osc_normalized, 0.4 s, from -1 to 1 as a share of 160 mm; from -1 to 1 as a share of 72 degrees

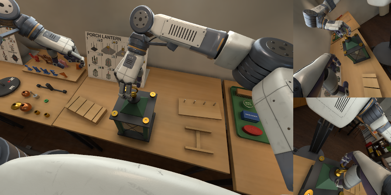R 393 135 1075, -1 2 -100, -96 29 2, 51, tips 15 14 125, 24 80 125, 6 80 126, -10 40 66, -21 39 59. L 427 395 1103, 0 0 -100, -25 97 0, 37, tips 15 -11 113, 15 -82 113, 6 -43 74, -10 -40 66, -22 -39 60. Base. Head 14 55. Camera 121 18 1450, 56 14 -82, 24 -97 0

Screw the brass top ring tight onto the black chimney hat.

[-0.011, 0.011, 0.003, -0.007, 0.004, -0.583, 0.62, 0.000, 0.063, 0.001, 0.000, -0.043, 0.001, 0.000, -0.049, 0.001, 0.000, 0.000, 0.000, 0.000, 0.000, 0.000, 0.000, 0.000, 0.000, 0.000, 0.000, 0.000, 0.24, 0.000, 0.000, 0.000, 0.000, 0.000, 0.000, 0.000, 0.000, 0.000, 0.000, 0.000, 0.000, 0.000, 0.000, 0.000, 0.000, 0.000, 0.000, 0.000, 0.000]
